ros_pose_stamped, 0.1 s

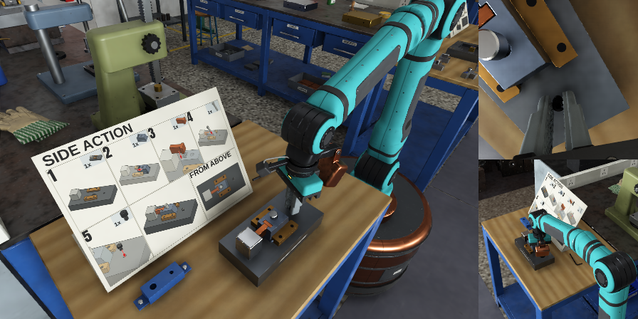R 611 -250 60, 0 0 -100, -70 -72 0, 12. Base. Camera 1114 -205 603, -72 -27 -64, -36 93 3
pose: {position: {x: 0.6106, y: -0.2500, z: 0.0596}, orientation: {x: -0.927, y: 0.376, z: -0.001, w: 0.001}}
gripper: {position: 0.0120}
base: {forward: 0.0000, left: 0.0000, turn_left: 0.000}

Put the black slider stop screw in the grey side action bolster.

pose: {position: {x: 0.6107, y: -0.2491, z: 0.0570}, orientation: {x: -0.927, y: 0.376, z: -0.001, w: 0.001}}
gripper: {position: 0.0000}
